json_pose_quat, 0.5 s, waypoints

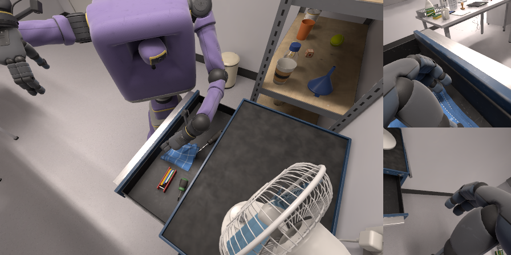R 438 -281 476, 0 0 -100, 100 0 0, 83, tips 17 -11 104, 26 92 107, 7 92 107. L 486 4 62, -39 -25 -89, -52 85 -1, 63, tips 17 -1 106, 26 -80 106, 7 -80 106. Camera 903 47 772, -55 8 -83, 22 97 -6
{"right": {"position": [0.438, -0.281, 0.476], "rotation": [0.000, 0.707, 0.707, 0.001], "gripper": 0.083, "thumb": [0.017, -0.011, 0.104], "index": [0.026, 0.092, 0.107], "middle": [0.007, 0.092, 0.107]}, "left": {"position": [0.486, 0.004, 0.062], "rotation": [0.227, 0.260, -0.936, 0.071], "gripper": 0.063, "thumb": [0.017, -0.001, 0.106], "index": [0.026, -0.080, 0.106], "middle": [0.007, -0.080, 0.106]}}

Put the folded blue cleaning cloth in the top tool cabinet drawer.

{"right": {"position": [0.438, -0.280, 0.477], "rotation": [0.000, 0.707, 0.707, -0.002]}, "left": {"position": [0.470, 0.054, 0.135], "rotation": [0.092, 0.343, -0.934, 0.031], "gripper": 0.066, "thumb": [0.017, 0.000, 0.105], "index": [0.026, -0.081, 0.106], "middle": [0.007, -0.081, 0.106]}}
